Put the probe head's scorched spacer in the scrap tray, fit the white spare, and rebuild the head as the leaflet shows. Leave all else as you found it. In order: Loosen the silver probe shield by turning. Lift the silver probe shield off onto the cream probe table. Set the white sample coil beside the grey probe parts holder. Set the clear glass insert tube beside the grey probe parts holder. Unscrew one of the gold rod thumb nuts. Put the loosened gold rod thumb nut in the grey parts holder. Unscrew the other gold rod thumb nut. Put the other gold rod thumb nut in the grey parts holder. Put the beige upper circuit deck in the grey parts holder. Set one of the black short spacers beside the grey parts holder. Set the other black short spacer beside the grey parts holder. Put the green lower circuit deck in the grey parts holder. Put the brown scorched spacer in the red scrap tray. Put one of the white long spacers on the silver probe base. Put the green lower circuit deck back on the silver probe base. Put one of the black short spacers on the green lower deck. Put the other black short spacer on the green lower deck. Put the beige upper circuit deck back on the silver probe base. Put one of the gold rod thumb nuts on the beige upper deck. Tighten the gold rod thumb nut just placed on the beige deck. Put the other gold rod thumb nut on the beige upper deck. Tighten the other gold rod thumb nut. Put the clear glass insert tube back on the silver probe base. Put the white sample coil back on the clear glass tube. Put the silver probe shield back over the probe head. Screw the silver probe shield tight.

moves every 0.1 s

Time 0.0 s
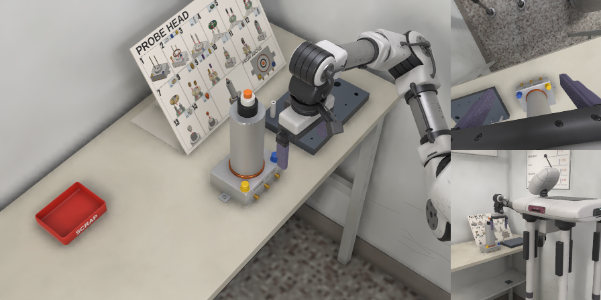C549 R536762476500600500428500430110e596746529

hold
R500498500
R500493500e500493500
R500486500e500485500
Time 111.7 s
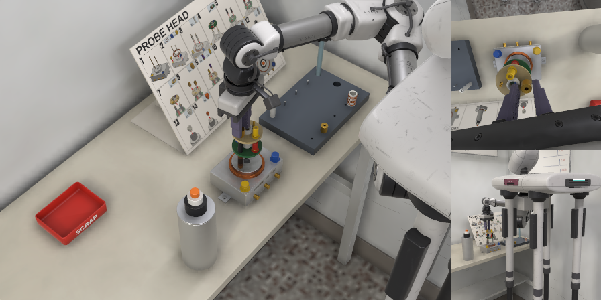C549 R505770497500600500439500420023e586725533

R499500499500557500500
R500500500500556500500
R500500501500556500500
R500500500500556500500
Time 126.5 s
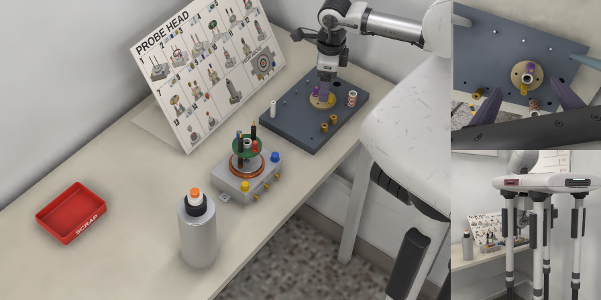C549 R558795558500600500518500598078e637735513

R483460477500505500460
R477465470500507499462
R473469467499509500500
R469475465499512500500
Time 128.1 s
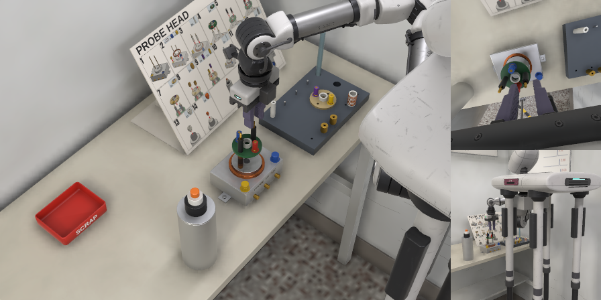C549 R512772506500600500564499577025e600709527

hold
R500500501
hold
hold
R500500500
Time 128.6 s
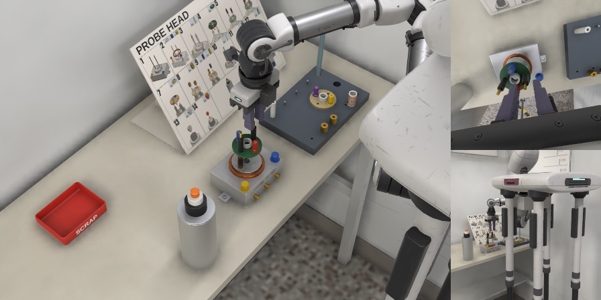C549 R512774506500600500564500577025e600710527

R500504500
R501512499
R501516499
R501516501
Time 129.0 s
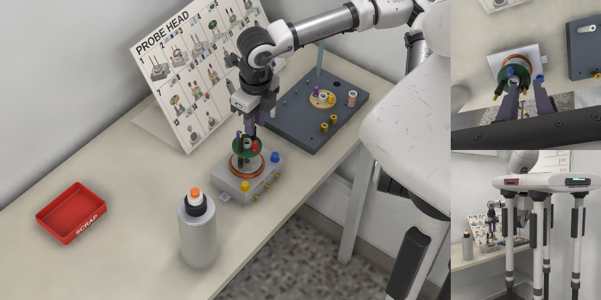C549 R512779506500600500564500577025e600711528

R500512501
R499508500
hold
hold
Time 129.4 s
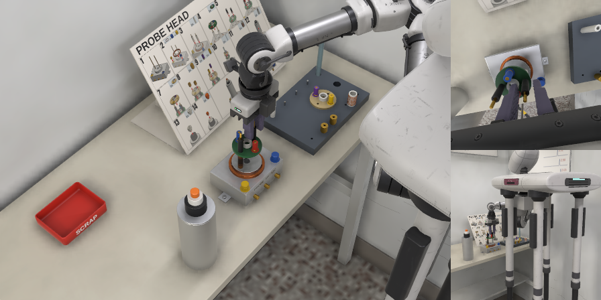C549 R512781506500600500564500577025e599713528

R500500500500501500483
hold
R500500500500500500500
hold
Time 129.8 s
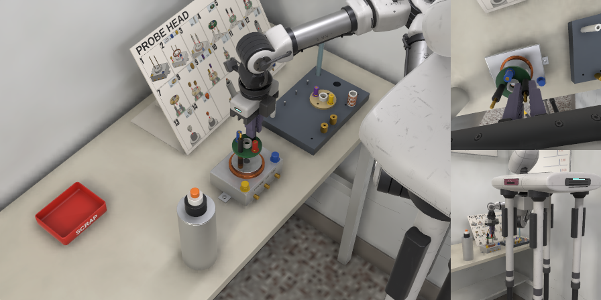C549 R512781506500600500565500576012e599713528

hold
hold
R500500500500500500497
R500500500500500500497
R500500500500500500497
R500500500500500500497
R500500500500500500504
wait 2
R500490500
R500480501
R500471500
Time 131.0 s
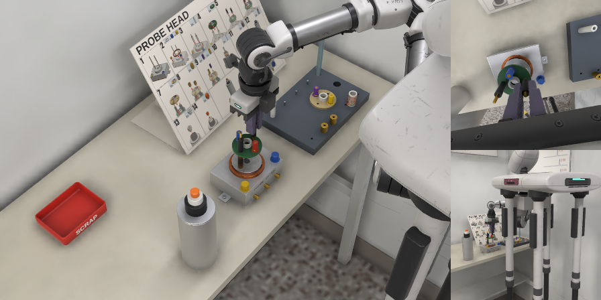C549 R512777506500600500564500577011e600711528

R500467501e503490495
R502468502
R507473505
R521483511
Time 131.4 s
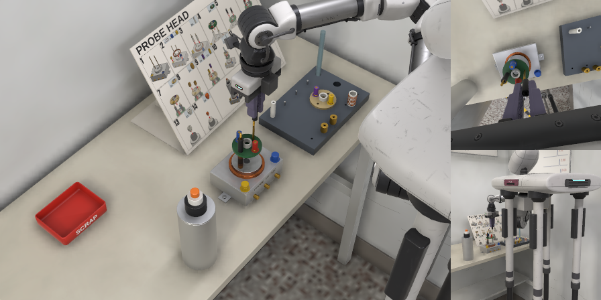C549 R513764507500600500564500577011e602707525

R535496516
R542510519
R543520520
R539527519
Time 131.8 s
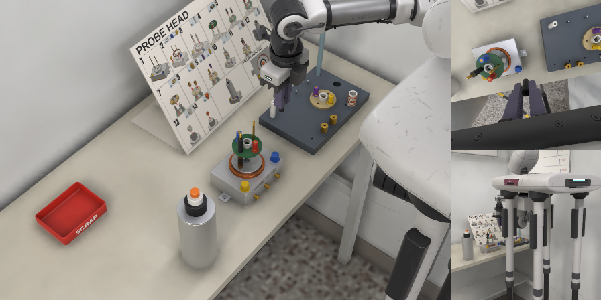C549 R530767514500600500564500577011e620712520

R535531518
R530537517
R525542516
R521546513
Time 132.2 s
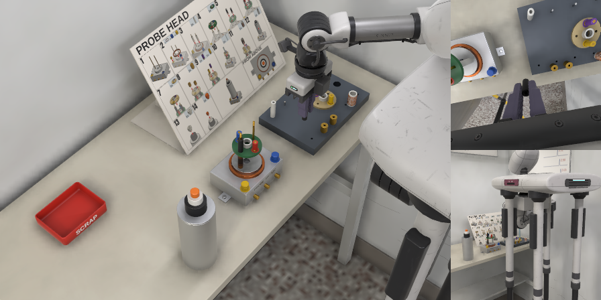C549 R543783521500600500564500577011e633722514

R518547508
R512541504
R506533502
R502522501e500514501
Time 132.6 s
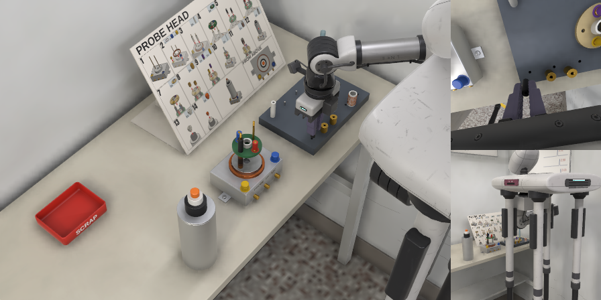C549 R549800523500600500564500577011e638730512

R501513500
R500507500
R500504500500500500515
R500501500500500500514
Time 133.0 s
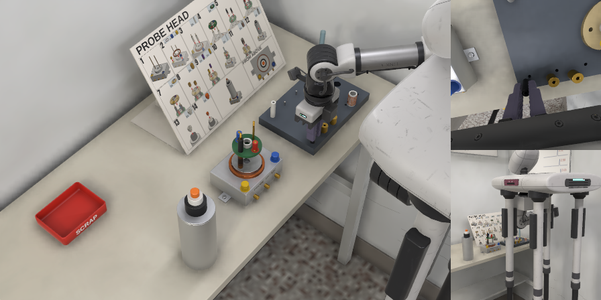C549 R549804523500600500564500577011e638733512

hold
hold
hold
hold
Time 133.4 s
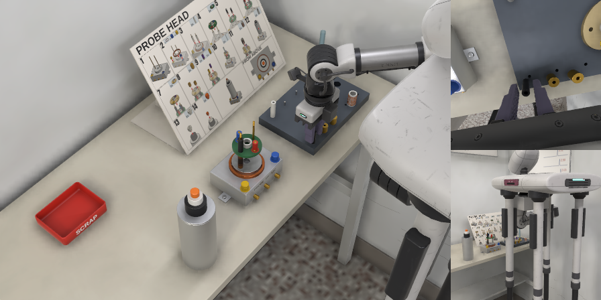C549 R549804523500600500564500577025e638733512

hold
hold
R500488500
R499474499
R496461497
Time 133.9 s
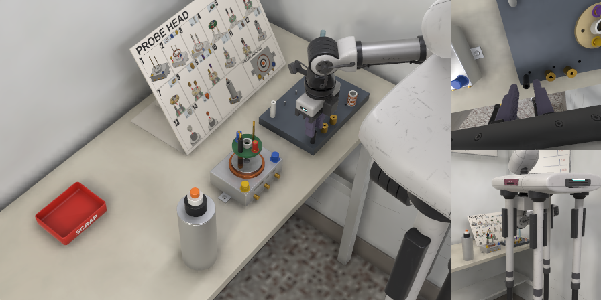C549 R549797523500600500564500577025e638730512

R491453495
R482453490
R473457485
R467462481
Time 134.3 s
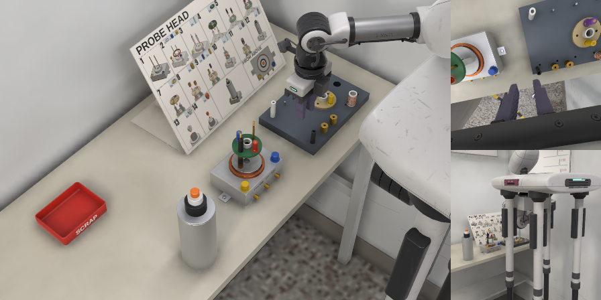C549 R540778518500600500564500577025e632720514

R465466478
R461473474
R457481471
R454487469
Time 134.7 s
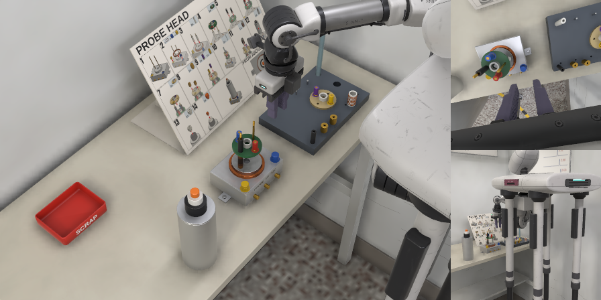C549 R522767507500600500564500577025e614710522

R454492469e443490514
R459502472e446508516
R466512477e454516514
R480519487e472516509
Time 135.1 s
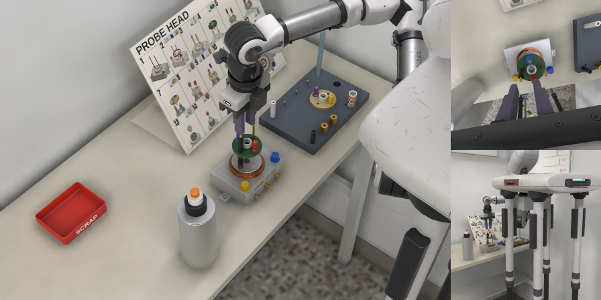C549 R507768498500600500564500576025e591710529

R493521496e490510504
R500514500e500506502
hold
R500501500
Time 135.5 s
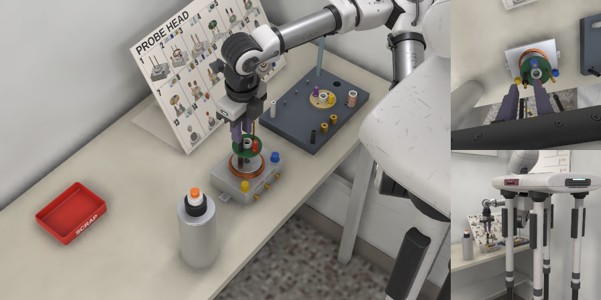C549 R505774497500600500564500577025e589713530

hold
R500501500
R500508501
R499515501
R499517501
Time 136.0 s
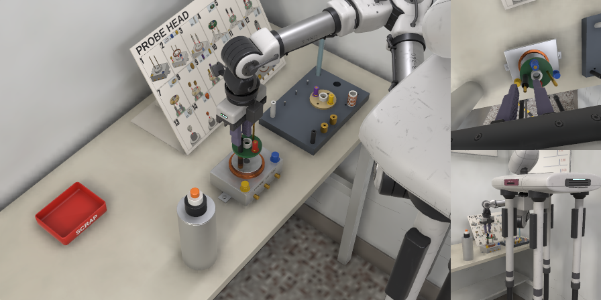C549 R505777497500600500564500577025e589715531

R499515501
R499510501
R499505500
hold
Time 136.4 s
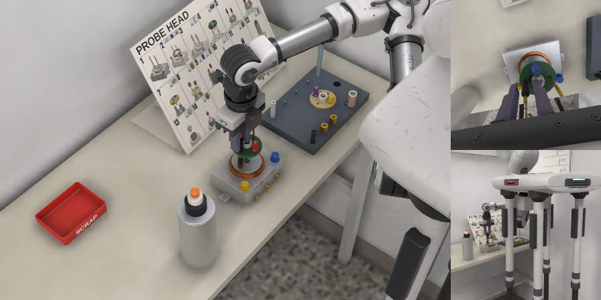C549 R504782497500600500564500577025e588717531

R500500500
R500500500500500500483
hold
hold
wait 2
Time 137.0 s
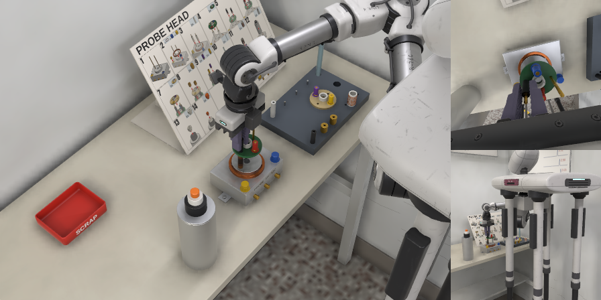C549 R504782497500600500564500577012e588717531

hold
hold
hold
R500489500500500500497
R500478500500500500497
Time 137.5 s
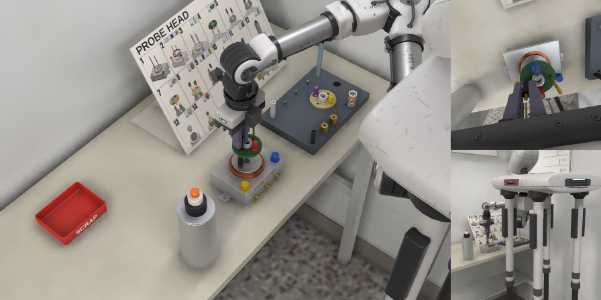C549 R504779497500600500564500577011e588716531

R500471500500500500497
R501468501500500500497
R502470503500500500504
R506475506
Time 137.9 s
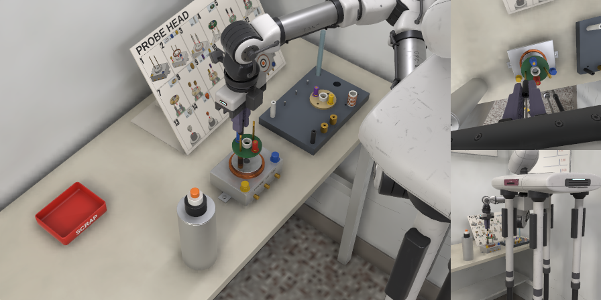C549 R505766498499600500564500577011e590710529

R519483516
R532491526
R540499531e549515493
R542504533
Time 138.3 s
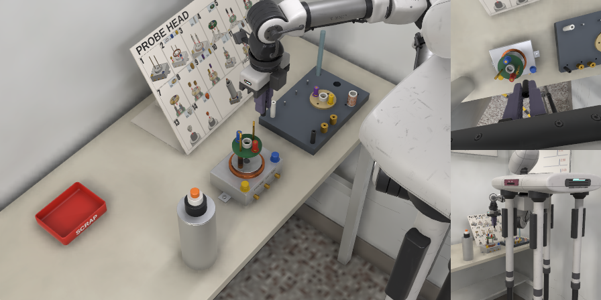C549 R519763508499600500564501577011e605712526

R540510533
R538513533
R538515533
R539515533
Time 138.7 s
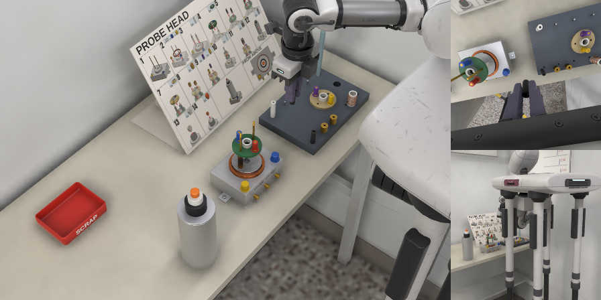C549 R534768520500600500564500577011e624720520

R539517531
R539519530
R537524529
R534528528
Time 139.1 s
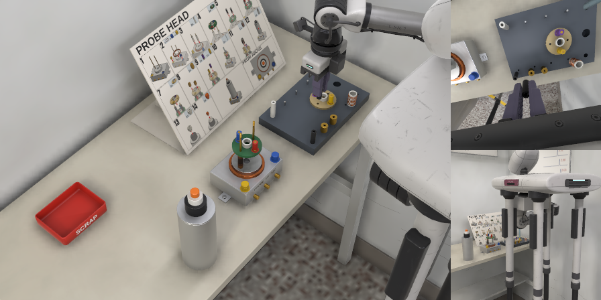C549 R553778534500600500564501577011e638728511

R532530527
R531531526
R527535524
R522538521
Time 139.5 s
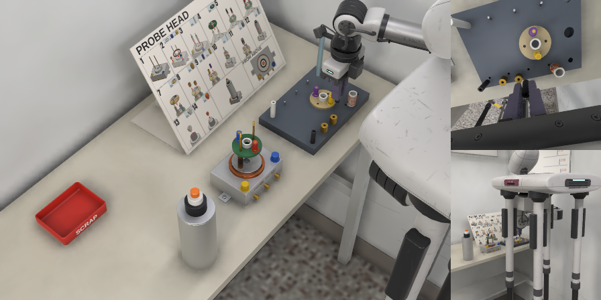C549 R565792544500600500564501577011e646736504

R514535514
R508528507e503518496
R503519503e500512499
R500512501e498507501
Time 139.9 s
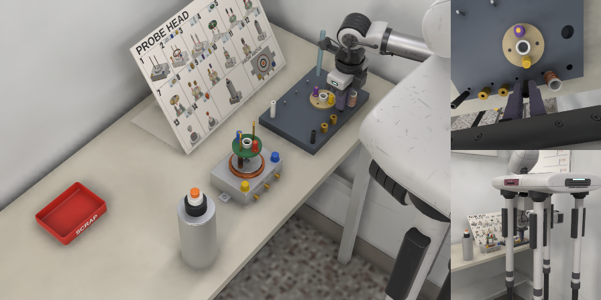C549 R569803547500600500564500577011e647743503

R499507501
R500505500500500500515
R501502500500500500514
R500500500
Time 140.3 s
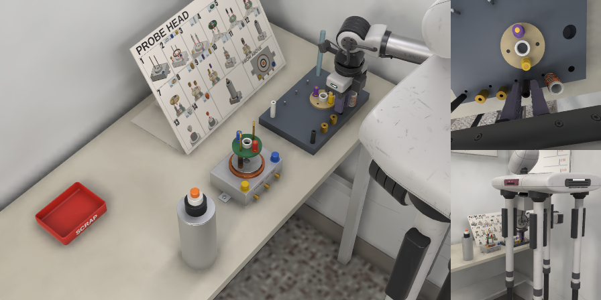C549 R569805548500600500564500577017e647744503

hold
hold
R500500500
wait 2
R500490500
R499478499500500500540
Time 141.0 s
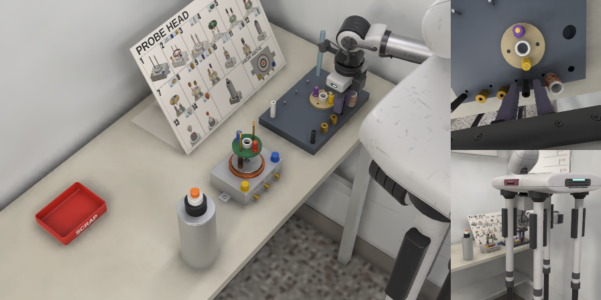C549 R569805548500600500564500577025e647744503

R494466495500499500540
R489458492500499500540
R482458487500497500540
R476463481499495500540
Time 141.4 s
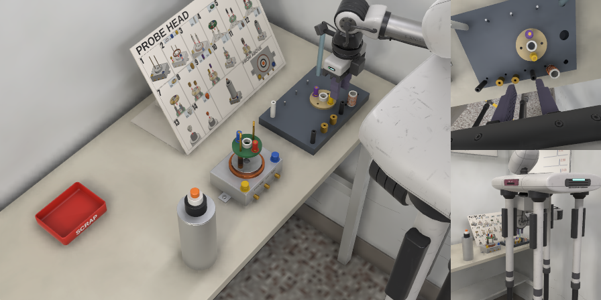C549 R565789545500600500563500577034e645735505

R470470476499493500539
R466474474500491500500
R463478471500489500500
R462480470500488500500
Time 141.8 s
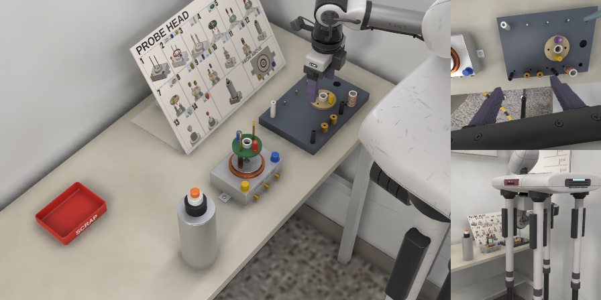C549 R550775534500600500552500585080e637728512

R461483469500487500500e466491522
R461485469499486500500e464493522
R462488468499487500500e462491520
R464491468500488500500e462489517
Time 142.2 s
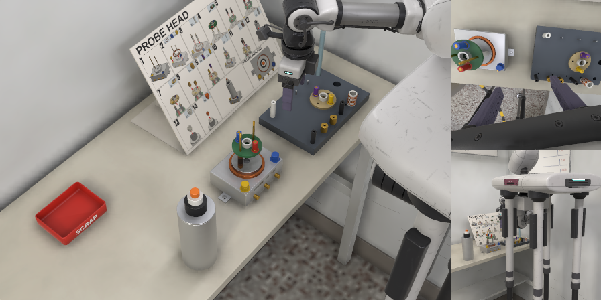C549 R533769521500600500534500594080e622723522

R463494467500489500500
R462496467500490501500
R462500468499493501500
R465506471499495500500
